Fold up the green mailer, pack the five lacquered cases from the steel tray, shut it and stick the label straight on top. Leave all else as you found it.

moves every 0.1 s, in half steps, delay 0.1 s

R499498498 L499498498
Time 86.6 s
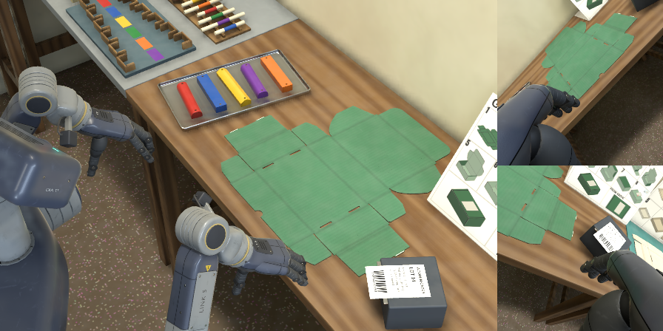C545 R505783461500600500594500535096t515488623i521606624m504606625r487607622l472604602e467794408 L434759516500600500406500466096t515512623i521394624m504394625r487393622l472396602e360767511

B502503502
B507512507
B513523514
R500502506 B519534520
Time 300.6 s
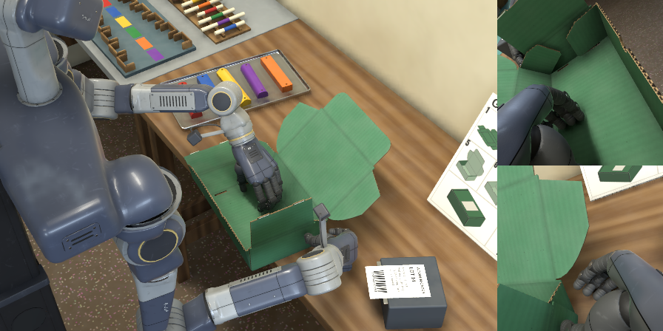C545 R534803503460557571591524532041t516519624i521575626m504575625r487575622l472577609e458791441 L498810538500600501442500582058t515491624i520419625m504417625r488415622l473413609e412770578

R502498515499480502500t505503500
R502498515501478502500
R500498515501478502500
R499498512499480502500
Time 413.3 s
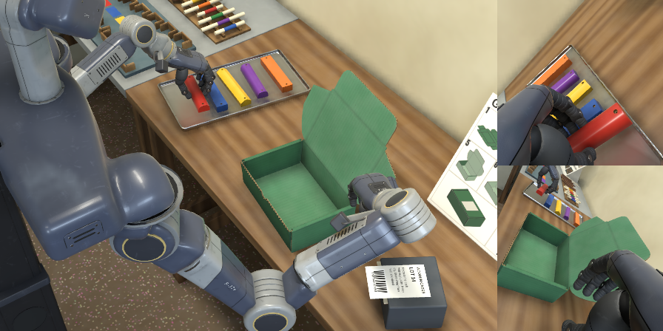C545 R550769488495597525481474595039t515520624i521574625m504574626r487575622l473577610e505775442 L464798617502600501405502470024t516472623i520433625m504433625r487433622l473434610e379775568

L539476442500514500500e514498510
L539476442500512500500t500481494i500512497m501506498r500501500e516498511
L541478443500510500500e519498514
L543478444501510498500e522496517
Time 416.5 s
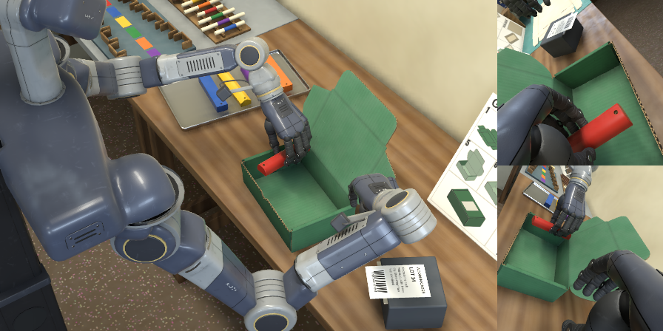C545 R550769488495597525481474595039t515520624i521574625m504574626r487575622l473577610e505775442 L515790550501600498440503580024t515472623i521433625m504433625r487433622l473434610e427759583

L502504494500526500500
L501504496500522500500
L501502498500518500500
L498502499500514500500
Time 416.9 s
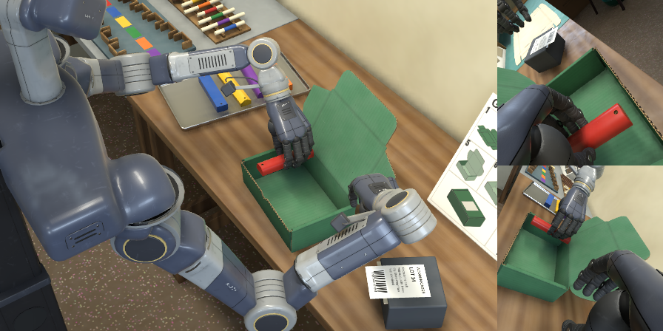C545 R550769488495597525481474595039t515520624i521574625m504574626r487575622l473577610e505775442 L516791549501600497457503590024t515472623i521433625m504433625r487433622l473434610e432756583

hold
L498498499
hold
hold
hold
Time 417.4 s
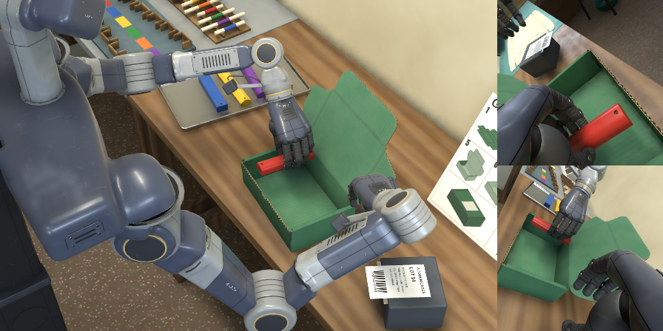C545 R550769488495597525481474595039t515520624i521574625m504574626r487575622l473577610e505775442 L516791549501600497461503592024t515472623i521433625m504433625r487433622l473434610e434755582

hold
hold
L496500501
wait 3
L498506499
L498514499
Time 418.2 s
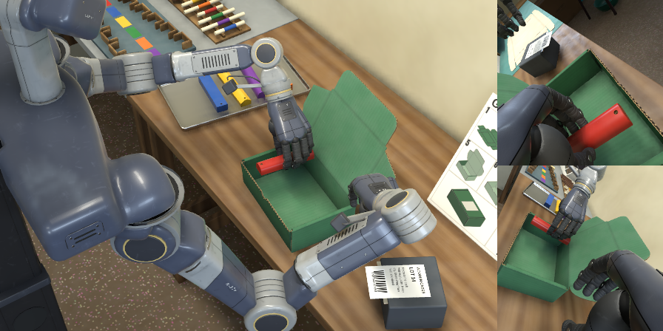C545 R550769488495597525481474595039t515520624i521574625m504574626r487575622l473577610e505775442 L516791549501600497461503592024t515472623i521433625m504433625r487433622l473434610e433756582

L498522499
L498528501
L498534501
L498536501
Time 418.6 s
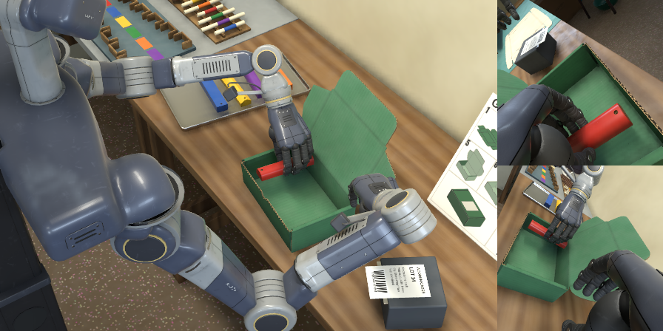C545 R550769488495597525481474595039t515520624i521574625m504574626r487575622l473577610e505775442 L516797550501600497461503592024t515472623i521433625m504433625r487433622l473434610e433757581

L498538499
L498538499e500506494
L498536499
L498530501
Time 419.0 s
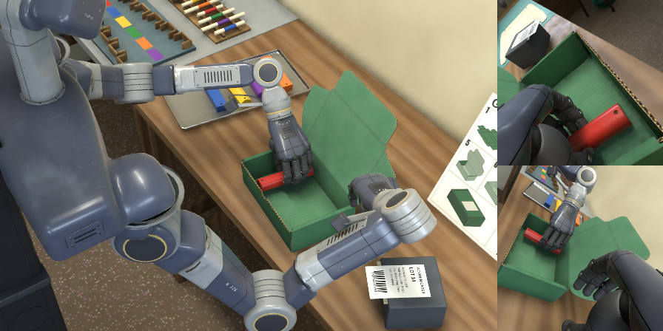C545 R550769488495597525481474595039t515520624i521574625m504574626r487575622l473577610e505775442 L516806550501600497461503592024t515472623i521433625m504433625r487433622l473434610e432760580

L496522499
L498516499
hold
L498502499t500486496i500509497m500505498
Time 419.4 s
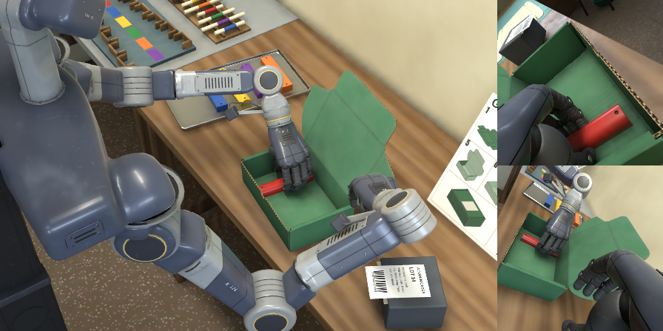C545 R550769488495597525481474595039t515520624i521574625m504574626r487575622l473577610e505775442 L516810550501600497461503592024t515472623i521433625m504433625r487433622l473434610e432762578

Lt500495499i500503499m500502499r500501500
Lt500501500i500499500m500499500r500499500l500499500
Lt500502500i500498500m500498500r500497500l500497500
Lt500503500i500497500m500497500r500497500
Ll500497500
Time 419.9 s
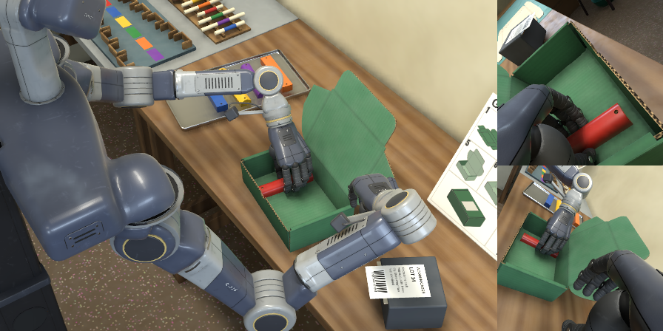C545 R550769488495597525481474595039t515520624i521574625m504574626r487575622l473577610e505775442 L516810550501600498461503592027t516473623i521431625m504431625r487432622l473433610e432762578

Li500499500r500499500
hold
Lt499503501i500501500
Lt499504501
hold
L496500501t499505501i500499500r500499500
L498488501
L498470501t499505500
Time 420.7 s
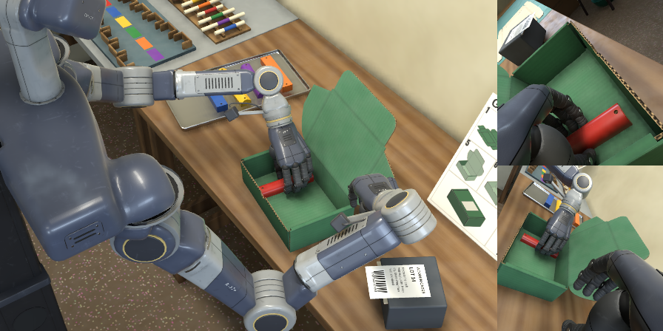C545 R550769488495597525481474595039t515520624i521574625m504574626r487575622l473577610e505775442 L516810549501600498461503592029t515474623i521430625m504429625r487430622l473431610e432762578

L499446498t500502500
L499432496t501500500r500498500l500495500
L499426498501498498500m500499500r500499500e507472519
L491430504500496500500t501500500i500499500m500498500r500498500l500495500
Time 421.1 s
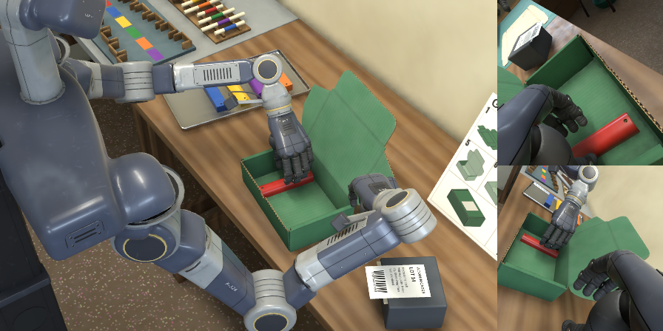C545 R550769488495597525481474595039t515520624i521574625m504574626r487575622l473577610e505775442 L516800549501600498461503592035t515479624i521429625m504429625r487428622l473430610e433759580

L469446529500490500500t500501500
L447464556500484500500t500502500i500497500m500497500r500498500l500497500
L436482571499482498500m500498500
L437490578499482498500t500503500i500497500m500498500r500498500l500498500e431508518
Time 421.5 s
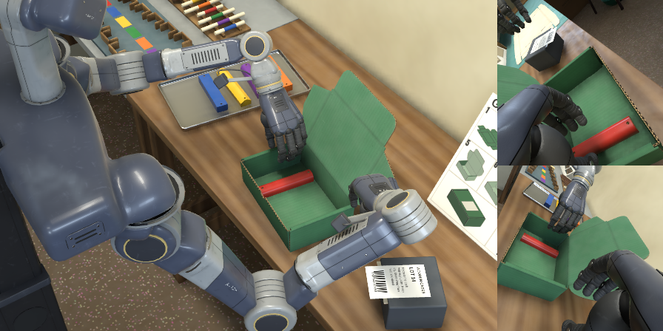C545 R550769488495597525481474595039t515520624i521574625m504574626r487575622l473577610e505775442 L510788556502600498454502589037t515479624i521427625m504427625r487426622l473424610e426757585

L444494580500484500500
L451498578500484500500
L457502577500484500500
L461504580500486500500
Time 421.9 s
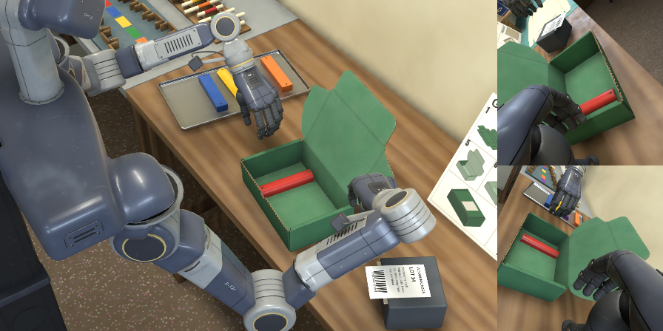C545 R550769488495597525481474595039t515520624i521574625m504574626r487575622l473577610e505775442 L499787573503600498443504582042t515482624i521425625m504425625r487424622l473423610e412759588

L466504582500488500500e476488510
L474504584500488500500e485482515
L487506592500488500500e504476516
L498508597500490500500e518470518
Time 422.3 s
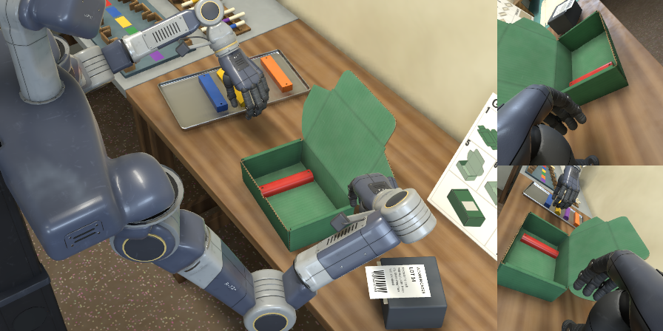C545 R550769488495597525481474595039t515520624i521574625m504574626r487575622l473577610e505775442 L492788589504600498436504576042t515482624i521424625m504425625r487424622l473423610e406757590

L506510595500490500500e532464517
L514510589502490499500e541462516
L518508576502486499500
L519508564501482498500
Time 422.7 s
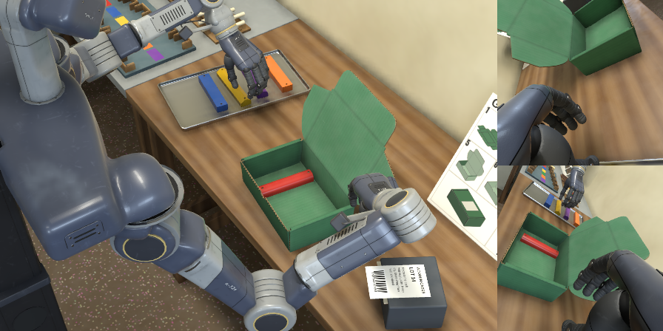C545 R550769488495597525481474595039t515520624i521574625m504574626r487575622l473577610e505775442 L493790610504600497430505571042t515482624i521424625m504425625r487424622l473423610e412750593

L520506554501476498500
L520506547502468499500
L519506545501464498500
L517506542501464496500
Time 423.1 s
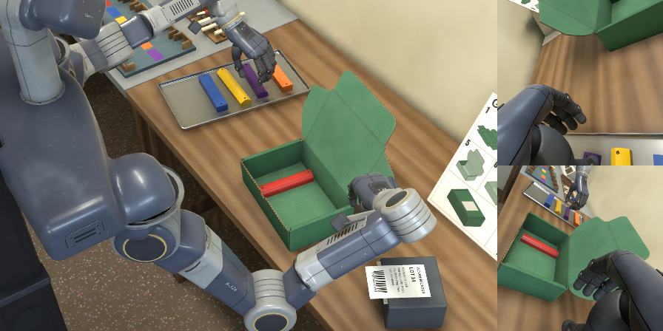C545 R550769488495597525481474595039t515520624i521574625m504574626r487575622l473577610e505775442 L498792625506600498417506556042t515482624i521424625m504425625r487424622l473423610e418746594

L520506541501464496500
L518506538501464498500
L519504536501464498500
L520504533501464496500
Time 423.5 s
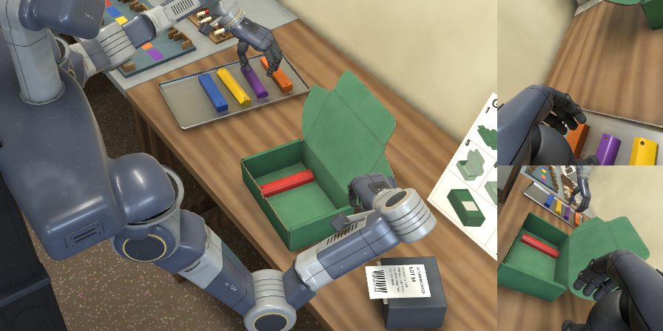C545 R550769488495597525481474595039t515520624i521574625m504574626r487575622l473577610e505775442 L503794635508600499405508532042t515482624i521424625m504425625r487424622l473423610e420746594

L518506532501464496500
L517506530499464498500
L517506528499464498500e506496500
L518504524501464496500
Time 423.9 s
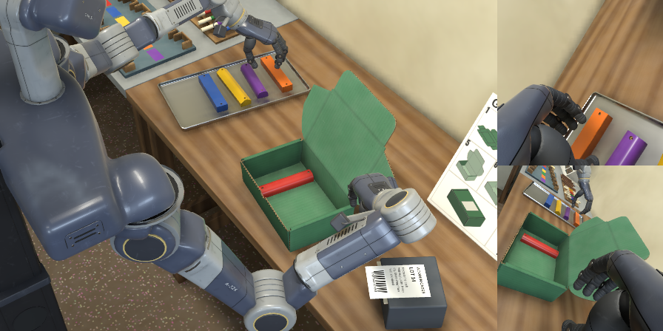C545 R550769488495597525481474595039t515520624i521574625m504574626r487575622l473577610e505775442 L508796643509600501401509505042t515482624i521424625m504425625r487424622l473423610e421746593

L519502522501464496500
L517504519501466498500
L517504515501468498500
L514504510501472498500
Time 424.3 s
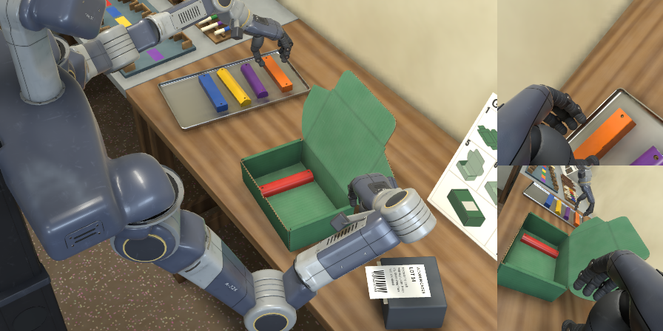C545 R550769488495597525481474595039t515520624i521574625m504574626r487575622l473577610e505775442 L512797648511599503403511478042t515482624i521424625m504425625r487424622l473423610e422746593

L509502507501478498500
L505500504501486498500
L502498501500492500500
hold
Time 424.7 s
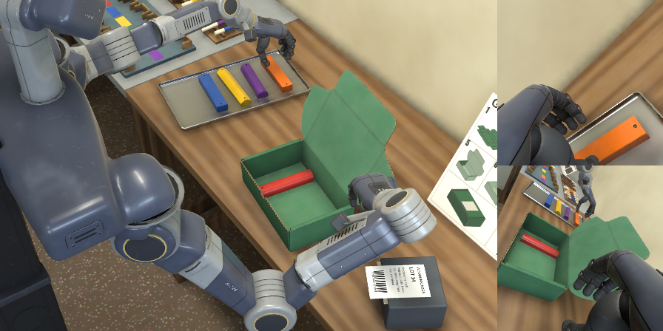C545 R550769488495597525481474595039t515520624i521574625m504574626r487575622l473577610e505775442 L515798651511599505408512462042t515482624i521424625m504425625r487424622l473423610e423747592

hold
hold
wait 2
L497498495
hold
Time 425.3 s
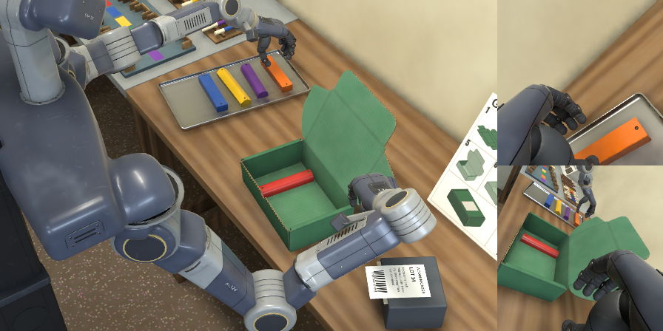C545 R550769488495597525481474595039t515520624i521574625m504574626r487575622l473577610e505775442 L515798651511599505409512461042t515482624i521424625m504425625r487424622l473423610e423747592

hold
hold
L499502498
L498508499
L496516499
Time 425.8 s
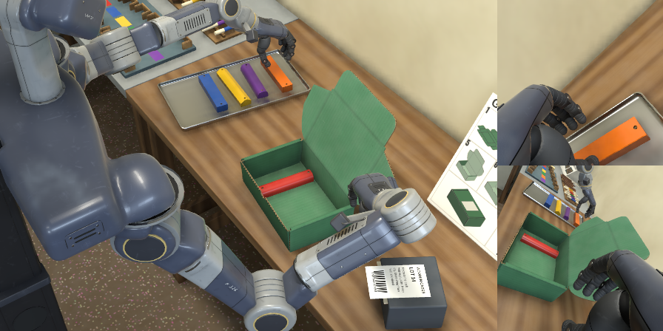C545 R550769488495597525481474595039t515520624i521574625m504574626r487575622l473577610e505775442 L515799650511599505409512461042t515482624i521424625m504425625r487424622l473423610e423747592

L496520499
L497524497
L499528498
L496526499
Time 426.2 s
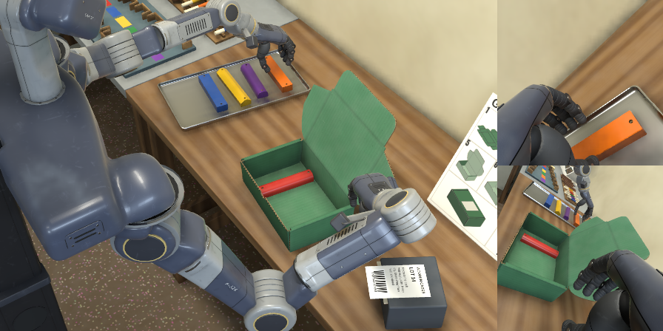C545 R550769488495597525481474595039t515520624i521574625m504574626r487575622l473577610e505775442 L515803651511599505409512461042t515482624i521424625m504425625r487424622l473423610e424748591

L499520498
L499516498
L497512497
hold
